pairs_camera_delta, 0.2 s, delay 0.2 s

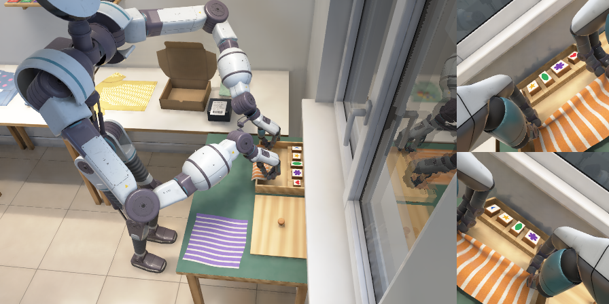R 168 96 1587, 4 69 72, 100 -1 -4, 0, tips 22 55 152, 30 72 154, 6 67 154. L 189 -33 1714, 6 69 72, -98 -9 17, 0, tips 20 -51 152, 31 -65 155, 5 -61 153. Camera 1270, -5 -70 -71

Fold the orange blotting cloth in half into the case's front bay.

R: position x=+21 y=+15 z=+12 rotation rx=+0.0 ry=+0.2 rz=-0.2 grip=+1 thumb thumb_x=+4 thumb_y=+30 thumb_z=-15 index index_x=-1 index_y=-18 index_z=-7 middle middle_x=+1 middle_y=-9 middle_z=-4 | L: position x=+20 y=+16 z=+13 rotation rx=+0.0 ry=+0.1 rz=-0.2 thumb thumb_x=+6 thumb_y=-31 thumb_z=-14 index index_x=-2 index_y=+25 index_z=-11 middle middle_x=+1 middle_y=+8 middle_z=-4
